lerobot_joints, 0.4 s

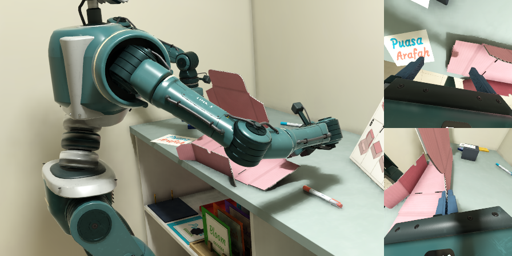R joints 44 42 -52 72 127 -76 -111, 484 -147 883, -12 92 -37, 92 25 31, 2. L joints 108 57 -124 118 89 -68 62, 391 254 894, 0 0 -100, 7 -100 0, 110. Torso joints 394. Base. Camera -323 -1408 1338, 38 89 -25, 91 -41 -8
{"right_j1.pos": 44.0, "right_j2.pos": 42.4, "right_j3.pos": -51.7, "right_j4.pos": 72.2, "right_j5.pos": 127.5, "right_j6.pos": -75.7, "right_j7.pos": -111.1, "right_grip.pos": 2, "left_j1.pos": 107.6, "left_j2.pos": 57.2, "left_j3.pos": -124.4, "left_j4.pos": 118.0, "left_j5.pos": 89.4, "left_j6.pos": -68.4, "left_j7.pos": 61.9, "left_grip.pos": 100, "t1.pos": 393.6, "forward.pos": 0.0, "left.pos": 0.0, "turn_left.pos": 0.0}

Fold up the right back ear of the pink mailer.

{"right_j1.pos": 43.3, "right_j2.pos": 41.2, "right_j3.pos": -50.9, "right_j4.pos": 72.1, "right_j5.pos": 122.3, "right_j6.pos": -75.6, "right_j7.pos": -123.7, "right_grip.pos": 0, "left_j1.pos": 107.6, "left_j2.pos": 57.2, "left_j3.pos": -124.4, "left_j4.pos": 118.0, "left_j5.pos": 89.4, "left_j6.pos": -68.4, "left_j7.pos": 61.9, "left_grip.pos": 100, "t1.pos": 393.6, "forward.pos": -0.2, "left.pos": 0.0, "turn_left.pos": 0.0}
